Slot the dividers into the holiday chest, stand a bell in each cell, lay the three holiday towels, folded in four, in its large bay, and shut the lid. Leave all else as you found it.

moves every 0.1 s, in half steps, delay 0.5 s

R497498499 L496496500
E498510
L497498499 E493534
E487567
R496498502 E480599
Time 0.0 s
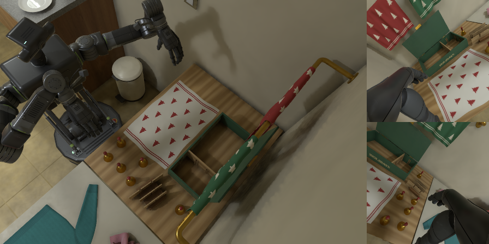C565 R422733354499600502571502430096t515488623i521606624m504606625r487607622l472604602e357716318 L499726439500600500429500570096t515512623i521394624m504394625r487393622l472396602e471742498

E476618
E476622
E479609
E484579
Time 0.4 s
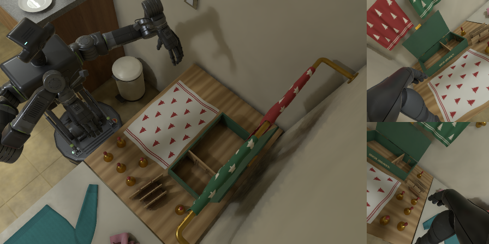C565 R422733354499600502571502430096t515488623i521606624m504606625r487607622l472604602e357716318 L499726439499600500429500570096t515512623i521394624m504394625r487393622l472396602e471742498

hold
hold
hold
hold
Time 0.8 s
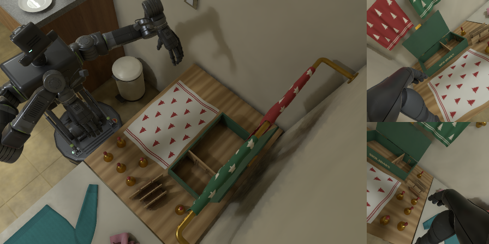C565 R422733354499600502571502430096t515488623i521606624m504606625r487607622l472604602e357716318 L499726439499600500429500570096t515512623i521394624m504394625r487393622l472396602e471742498

hold
hold
hold
hold
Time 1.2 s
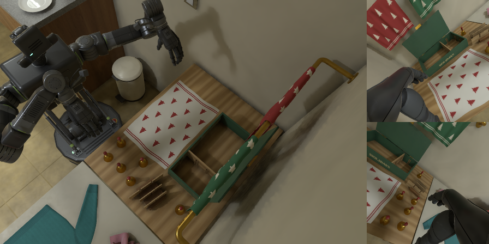C565 R422733354499600501571502430096t515488623i521606624m504606625r487607622l472604602e357716318 L499726439499600500429500570096t515512623i521394624m504394625r487393622l472396602e471742498

R496500500502500499500
R495502503504500500500
R495506508510500501500e496500498
R496508512515500502500e495502496
R494510516520500502500e493506493
R491512520524500501500e493508493
R490512525528500503500e490506492
R488514529534500505500e488510489
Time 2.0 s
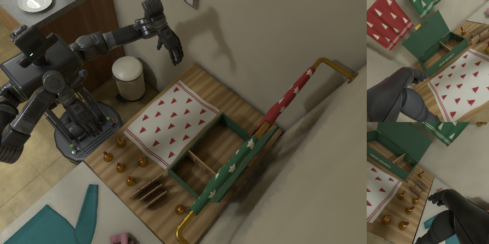C565 R422734355499600505571504430096t515488623i521606624m504606625r487607622l472604602e357716317 L499726439499600500429500570096t515512623i521394624m504394625r487393622l472396602e471742498

R487512532538502504500e487514487
R483508537542504507500e485514484
R479506542548506508500e484514486
R477500546554508511500e480516484
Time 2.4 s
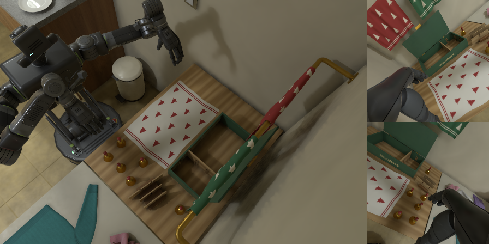C565 R421737360497598522571517432096t515488623i521606624m504606625r487607622l472604602e355718316 L499726439499600500429500570096t515512623i521394624m504394625r487393622l472396602e471743497

R476492548558512513500e478516483
R476482548562514515500e479516485
R473470548567516519500e475520483
R472460546570518524500e475522483
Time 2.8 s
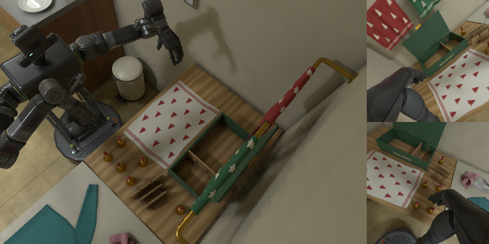C565 R418739369495586550568540439096t515488623i521606624m504606625r487607622l472604602e351720313 L499726439499600500429500570096t515512623i521394624m504394625r487393622l472396602e471742498

R475446539574522527500e470520483
R479436530577524532500e468522483
R483424518580524537500e468526483
R489416505583526542500e466526484
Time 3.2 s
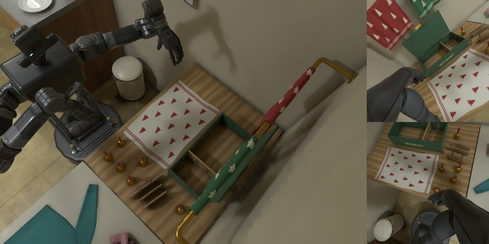C565 R413735381494556583557570457096t515488623i521606624m504606625r487607622l472604602e346724309 L499726439499600500429500570096t515512623i521394624m504394625r487393622l472396602e471742498

R495408489585528545500e462526484
R501408471587526551500e460526485
R509408451590526556500e461526487
R518412432592524560500e459526488
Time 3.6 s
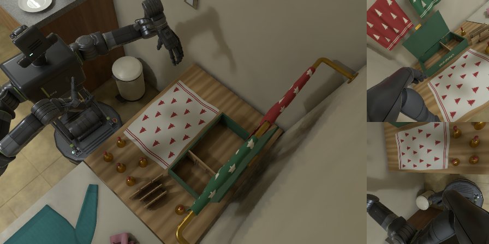C565 R410720389504503600534594496096t515488623i521606624m504606625r487607622l472604602e340728306 L499726439499600500429500570096t515512623i521394624m504394625r487393622l472396602e471742498

R525424413595522563500e458528489
R529438396597520567500e459530491
R530454384598518568500e455526493
R531474374600514569500e454526494
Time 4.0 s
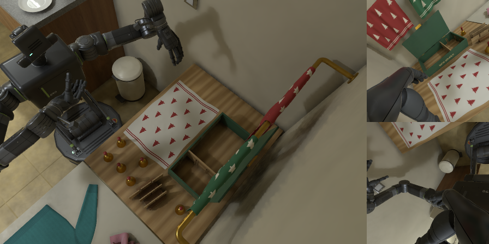C565 R412698383531450581506586550096t515488623i521606624m504606625r487607622l472604602e331733303 L499726439499600500429500570096t515512623i521394624m504394625r487393622l472396602e471742498

R531496369599512567500e456522497
R532516359602512568500e456526497
R530534349604516567500e455520500
R524556340604520567500e453520501
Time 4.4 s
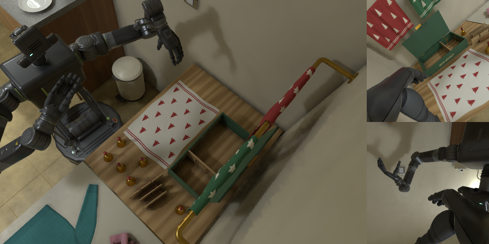C565 R420683360569435530488531594096t515488623i521606624m504606625r487607622l472604602e322738301 L499726439499600500429500570096t515512623i521394624m504394625r487393622l472396602e471742498

R509574350602522563500e454516503
R494596364602520563500e456518505
R483598383588522560500e463512505
R474578388559530552500e476508503
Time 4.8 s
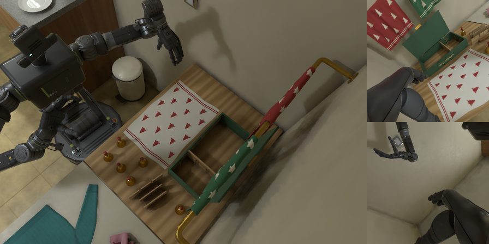C565 R429688327594471484501455589096t515488623i521606624m504606625r487607622l472604602e313742301 L499726439499600500429499570096t515512623i521394624m504394625r487393622l472396602e471743498

R466554398533534545500e485500502
R458548408522532543500e489498502
R450546421521528544500e489496502
R441546433522524543500e488494503
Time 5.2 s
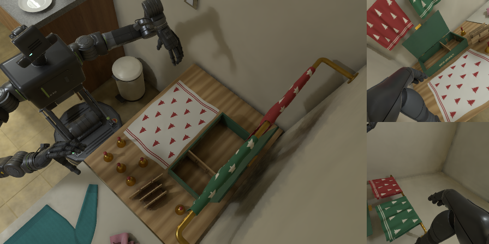C565 R429710298590531471541417537096t515488623i521606624m504606625r487607622l472604602e304745302 L499726439499600500429500570096t515512623i521394624m504394625r487393622l472396602e471742498

R438544447521520541500e488494503
R434544459522516538500e488498503
R433540469521512537500e494502502
R433536476521510534500
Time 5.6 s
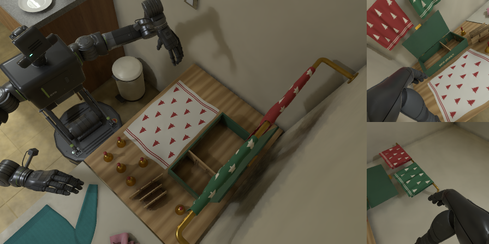C565 R419723279568564464571430507096t515488623i521606624m504606625r487607622l472604602e301745303 L499726439500600500429500570096t515512623i521394624m504394625r487393622l472396602e471743498

R434530485520508532500
R434526492520506532500
R438522499520504528500e496498500
R440520502519502526500e500502500
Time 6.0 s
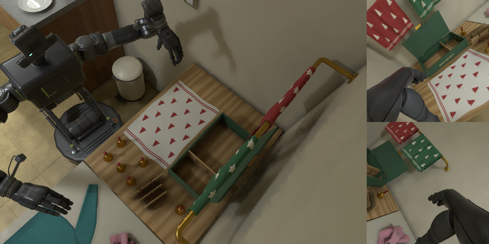C565 R404734270543585469587452488096t515488623i521606624m504606625r487607622l472604602e298744303 L499726439500600500429500570096t515512623i521394624m504394625r487393622l472396602e471742498

R446516504517502523500e500502500
R449510506516500521500
R453510508513500518500
R459504507511498514500
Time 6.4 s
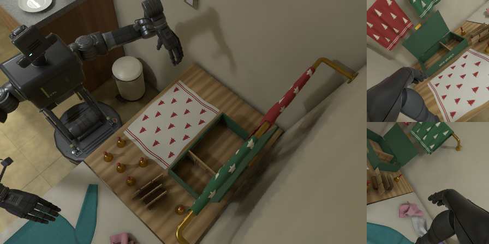C565 R390740269522596482594474479096t515488623i521606624m504606625r487607622l472604602e296743304 L499726439500600500429500570096t515512623i521394624m504394625r487393622l472396602e471742498

R467504507510498512500
R473502505509498511500
R478502507506498510500
R484500505504500507500
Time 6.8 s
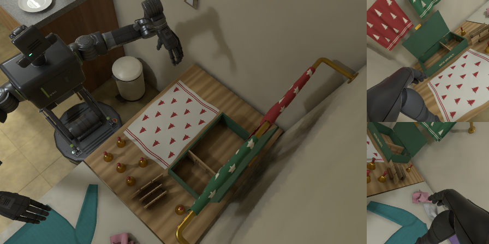C565 R379744270508599493597491476096t515488623i521606624m504606625r487607622l472604602e295743304 L499726439500600500429500570096t515512623i521394624m504394625r487393622l472396602e470742498

R490498504
hold
hold
hold
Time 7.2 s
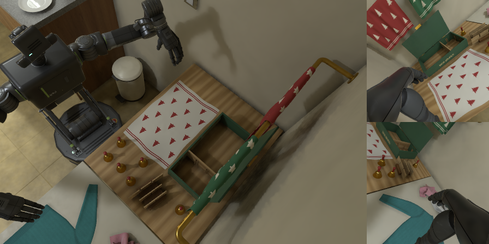C565 R373745272500600500597500477096t515488623i521606624m504606625r487607622l472604602e294742305 L499726439500600500429500570096t515512623i521394624m504394625r487393622l472396602e471742498

hold
hold
R497496502
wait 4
Li501500500r500508501l500501501
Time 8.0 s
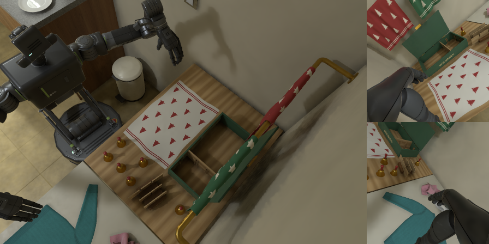C565 R372745272499600501597502477096t515488623i521606624m504606625r487607622l472604602e294742305 L499726439500600500429500570096t515512623i521394624m504394625r487393622l472396602e471742498

Li502500500m501500500r500538496l502520507
Lm502500500r502563471l505552498
Li502500500r502554450l507563471
Lr502528451l505542452
Lr501505472
Ll500500482
Lr500499497
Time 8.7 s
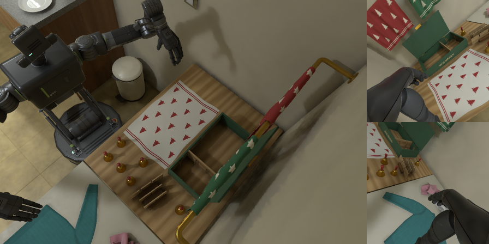C565 R372745272499600501597502477096t515488623i521606624m504606625r487607622l472604602e294742305 L499726439500600500429500570096t515512623i522395624m504394625r487418621l473407607e471742498

L493502493t500498501i500503501m500501500l501500498
L483512477t500492503i500506502m500504501r500500498l501499498e497500507
L473526458t500496501i500505501m500505500r500500499e495496510
L466536443500498500500t500496501e498496504
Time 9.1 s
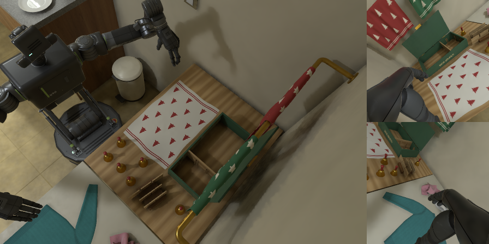C565 R372745272499600501597502477096t515488623i521606624m504606625r487607622l472604602e294742305 L499726439500600500429500570096t515512623i524395624m506394625r490460568l478461563e471742498

L464540435t500496500i500503499m500504499e505502490
L463540431500498500500i500503500m500505500r500500501e510502479
L464540433t500492500i500504500m500505500e513504473
L465540434497498499500t500493500i500505500m500505500e515508467
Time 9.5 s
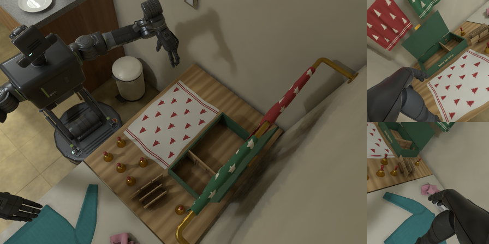C565 R372745272499600501597502477096t515488623i521606624m504606625r487607622l472604602e294742305 L497728436500600500429500570096t515508624i524398626m506396626r490460566l479461560e470742499

L465542434t500494499i500509500m500505500
R498496504 L464540433500498500500t500495499i500504500m500505500
L462538432500498500500t500492499i500504500m501509500
L462538432500498500500t500497500i500504500m501505500
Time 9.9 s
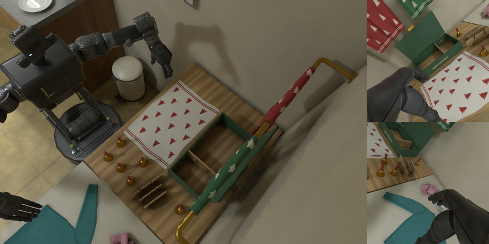C565 R372745272499600501597502477096t515488623i521606624m504606625r487607622l472604602e294742305 L490737422500600501428499569087t515504624i524403626m506402625r490460566l479461559e472742495

L462538432t500493500i500510500m500508500
L463538434500498500500t500496500i500504500e512494448
L461538435t500491500i500507500m500510500e509490451
L463536434497498499500t500497500m500505500e509498442
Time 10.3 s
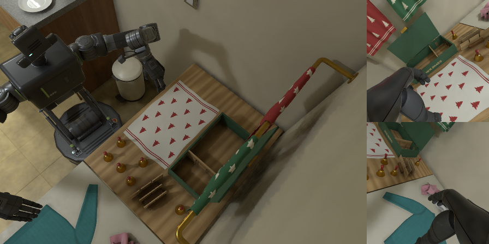C565 R371745272499600501597502477096t515488623i521606624m504606625r487607622l472604602e294742305 L483745408500600501427499568071t515495625i524410626m506408625r490460566l479461559e475745486

L464540433498498501500t500493500i500510500m500508500
L463542431500498500500t500497500i500505500
L465538437500498500500t500492500i500506500m500506500
L468534442t500496500i500506500m500505500
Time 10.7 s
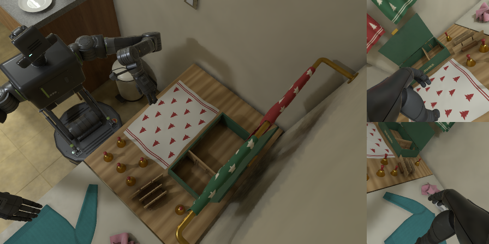C565 R371745272499600501597502477096t515488623i521606624m504606625r487607622l472604602e294742305 L474754393500600501426499567056t515488625i524417626m506417625r490460566l479461559e478744474

L474528452499498498500t500496500i500506500m500505500
L481520467t500496500i500506500m500505500
L488512481t500495500m500504500
L494504494498500501500t500497499m500501499
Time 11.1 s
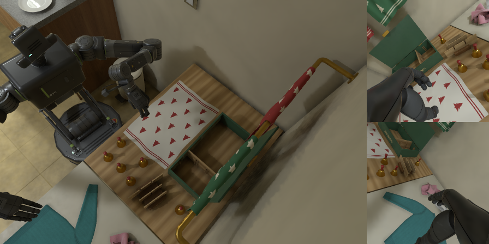C565 R371745272499600501597502477096t515488623i521606624m504606625r487607622l472604602e294742305 L467763379500600501425499566041t515482625i524426626m506426625r490460566l479461559e479747459

Lt500489497i499506498m500505498r500500498l500500499
L500498504t500499500i500500499m500501500r500501500l500501500
Li500499500r500501500
Lr500500501l500500501
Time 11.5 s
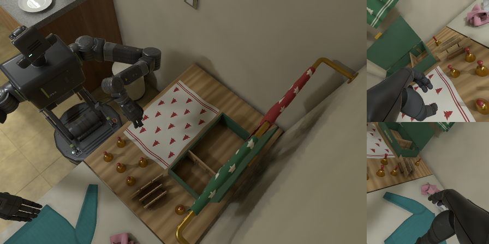C565 R371745272499600501597502477096t515488623i521606624m504606625r487607622l472604602e294742305 L461768370501600501424500565029t515476625i524433626m506432625r490460566l479461559e478749450

hold
L500496504
hold
L500496504
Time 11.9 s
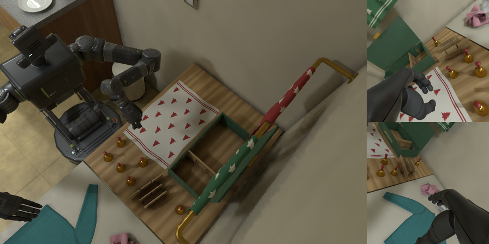C565 R371745272499600501597501477096t515488623i521606624m504606625r487607622l472604602e294742305 L461769369500600500424500565020t515470623i523436624m506435624r490460566l479461559e478749450

hold
hold
B502502499
B508508495
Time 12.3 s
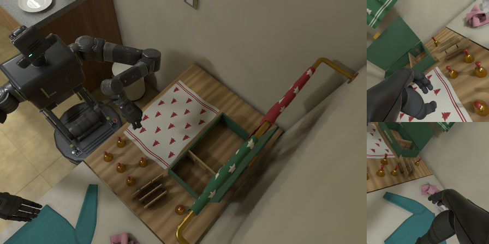C565 R371745272499600501597502477096t515488623i521606624m504606625r487607622l472604602e294742305 L461768369500600500424500565024t515473625i524434625m506434625r490460566l478461560e478749451

B516517490
B525526485
B533533481
B539538477
B543543475
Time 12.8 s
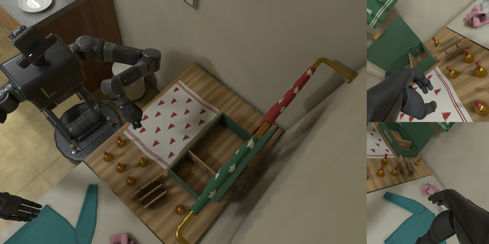C565 R371745272499600501597501476096t515488623i521606624m504606625r487607622l472604602e295742305 L462768369500600500425500566024t515473625i524434625m506434625r490460566l478461560e480749450

B545545473
B546545473
B545544473
B542542475
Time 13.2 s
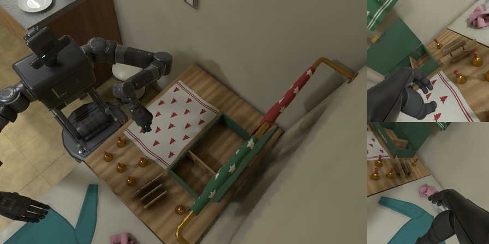C565 R382745271499600501596501471096t515488623i521606624m504606625r487607622l472604602e307742308 L478768363500600500428500570024t515473625i524434625m506434625r490460566l478461560e500749443

B537537478
B531531482
B523524486
B514515491
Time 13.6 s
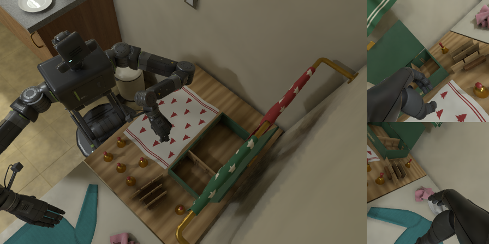C565 R397745268499600501593502463096t515488623i521606624m504606625r487607622l472604602e325742311 L500768352500600500434500575024t515473625i524434625m506434625r490460566l478461560e528749430

hold
hold
hold
hold
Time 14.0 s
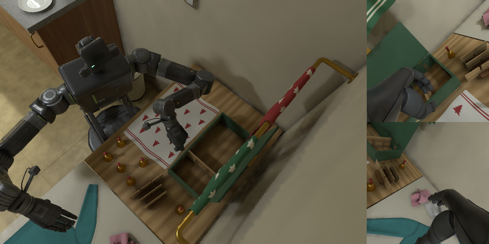C565 R408745266498600501591502458096t515488623i521606624m504606625r487607622l472604602e337742313 L515769343500600500438500579024t515473625i524434625m506434625r490460566l478461560e546749420

hold
hold
hold
hold
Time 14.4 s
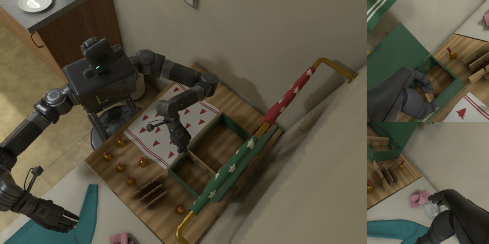C565 R407744266499600501590501457096t515488623i521606624m504606625r487607622l472604602e338742313 L515768343500600500439500579024t515473625i524434625m506434625r490460566l478461560e548749418

hold
hold
hold
L487504487e495490486
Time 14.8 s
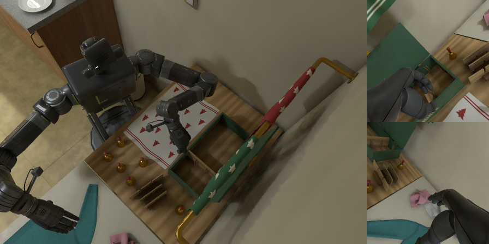C565 R408745265499600501591502458096t515488623i521606624m504606625r487607622l472604602e338742313 L515769342500600500439500579024t515473625i524434625m506434625r490460566l478461560e548749418

L472510471e489480469
L457516455e480486447
L449520447e470498434
L444520443
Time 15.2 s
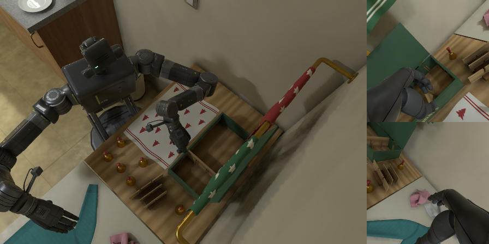C565 R407745265499600501591501458096t515488623i521606624m504606625r487607622l472604602e338742313 L515768342500600500439500579024t515473625i524434625m506434625r490460566l478461560e548749418

L444522443
L447522443
L447522443
L446526444
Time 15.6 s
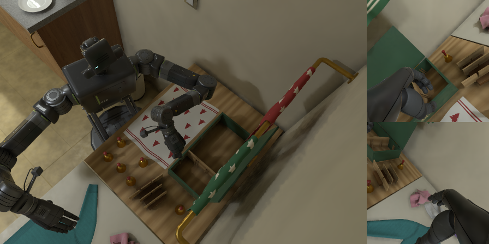C565 R407745265499600501591502458096t515488623i521606624m504606625r487607622l472604602e338742313 L507772333500600500439500579024t515473625i524434625m506434625r490460566l478461560e544747409

L449530447e454508447
L453536448e456510451
L456540448e454514455
L463544456
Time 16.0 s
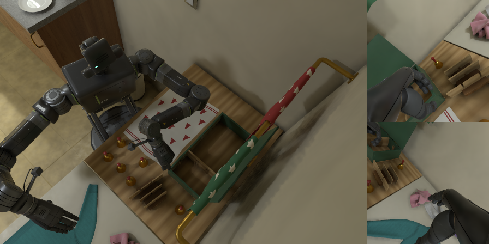C565 R407745265499600501591502458096t515488623i521606624m504606625r487607622l472604602e338742313 L495777321500600501439500579024t515473625i524434625m506434625r490460566l478461560e535748395

L471542464
L481540474
L489528483
L494512491
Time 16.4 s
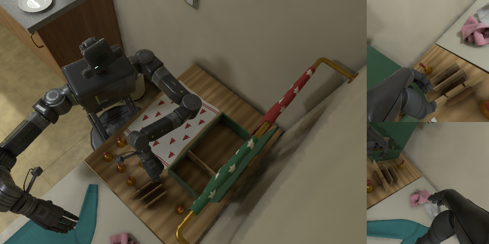C565 R407745265499600501591502458096t515488623i521606624m504606625r487607622l472604602e338742313 L485785309500600501439499579024t515473625i524434625m506434625r490460566l478461560e525751384

hold
hold
hold
L501500504t500496500i500501500m500501500
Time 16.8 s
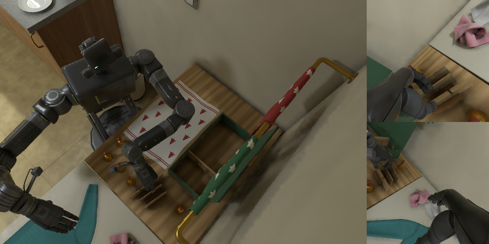C565 R407745265499600501591502458096t515488623i521606624m504606625r487607622l472604602e338742313 L480793303500600500439500579024t515473625i524434625m506434625r490460566l478461560e519755380

L501506504t500491498i500504499m500503499r500500498l500500498
L501510504t500495499i500502500m500502500r500500499l501500500
L500510503t501485495i499507498m500507497r500500498l501500498
L500508503t500503501i500500501m500500501r500500501l500500501
L499508504t501490497i499506498m500505498r500500499l500500499
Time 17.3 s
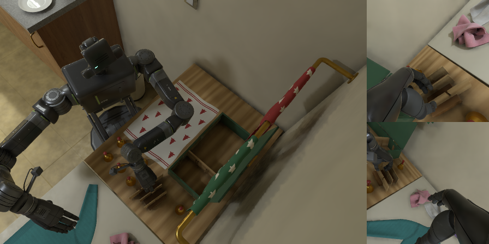C565 R407745265499600501591501458096t515488623i521606624m504606625r487607622l472604602e338742313 L480794302500600500439500579023t515473625i524434625m506434625r490460566l478461560e519755380

L499508504499500501500t499507503i501498501m500499502r500500501l500500501
L501510504t500496499i500503499m500503499
L501510504t499507502i501497501m500498501
L501508504m500499501
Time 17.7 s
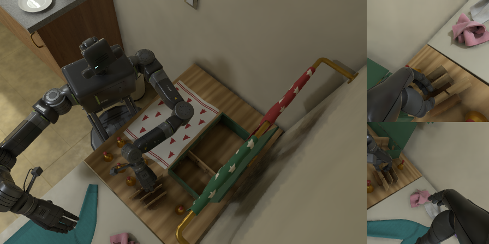C565 R407745265499600501591502458096t515488623i521606624m504606625r487607622l472604602e338742313 L480796303500600500439500579007t516461622i523440624m506439623r490460565l479461558e519757380

L500508503
L501508501
L500510503
L500510503
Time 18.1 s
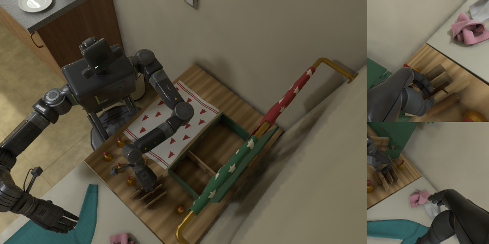C565 R407745265499600501591502458096t515488623i521606624m504606625r487607622l472604602e338742313 L479799303499600500439500579007t516463623i523440624m506440624r490460566l479461559e520758381

L500510503
L500510503
L500508503
L500506503
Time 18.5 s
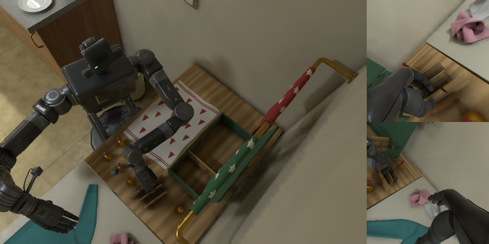C565 R407745265499600501591501458096t515488623i521606624m504606625r487607622l472604602e338742313 L479801303500600500439500579014t515467624i524438625m506438625r490460566l479461559e519760381

hold
hold
hold
L501496501t500497501i500504501m500503500
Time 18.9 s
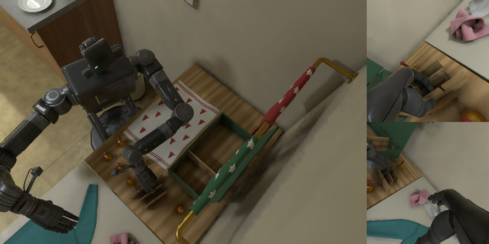C565 R407745265499600501591502458096t515488623i521606624m504606625r487607622l472604602e338742313 L479803303499600500439500579014t515467624i524438625m506438625r490460566l479461559e519761381

L503496500t501496499i499501500m500503499
Lt500498500i500501500m500502500
Lt500495500i500505500m500505500
Lt500497500i500504500
Lt500496500i500506500m500505500
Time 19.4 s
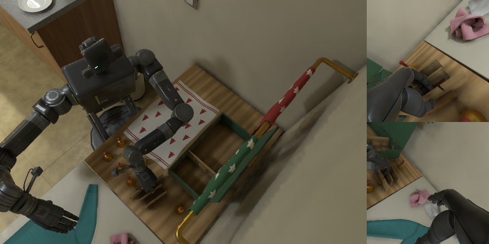C565 R407745265499600501591501458096t515488623i521606624m504606625r487607622l472604602e338742313 L479804303499600500439500579014t515467624i524438625m506439625r490460566l479461559e519761381

Lt500499500i500506500m500501500
Lt500501500
Lt501492497i499503498m500504498
Lt502481493i498506496m499509496r500500497l500500498
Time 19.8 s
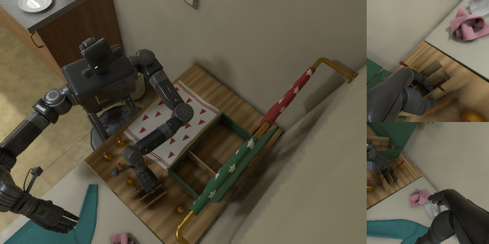C565 R407745265499600501591502458096t515488623i521606624m504606625r487607622l472604602e338742313 L480804303499600500439500579004t515463624i524443626m506444626r490460566l479461559e519761381

Lt503473488i497510494m499512493l501500497
Lt503475489i497511495m499512494r500500497
Lt503477490i497512495r500500497l501499497
Lr500500497
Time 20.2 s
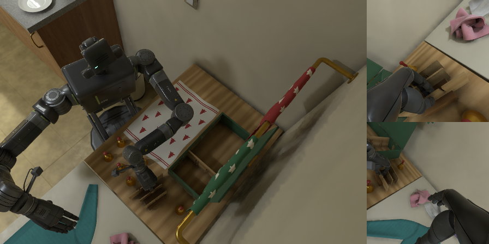C565 R407745265499600501591501458096t515488623i521606624m504606625r487607622l472604602e338742313 L480804303499600500439500579003t515463625i524446626m506445625r490460566l479461559e519761381

Ll500500498
L501490501r500499497l500500498
L501478501e499482496
L501464501
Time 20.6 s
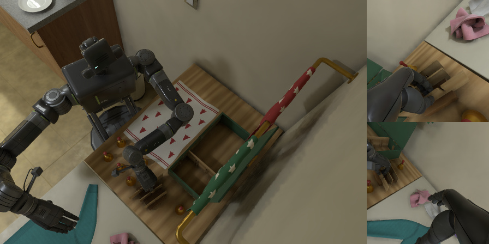C565 R408745265499600501591502458096t515488623i521606624m504606625r487607622l472604602e338742313 L480804303500600500439500579000t515460624i523446625m507446625r490460562l479461556e519761381

L500452506r500499498l500499498
L501446504
L501442501501500499500
L501442499r499499499l500499499
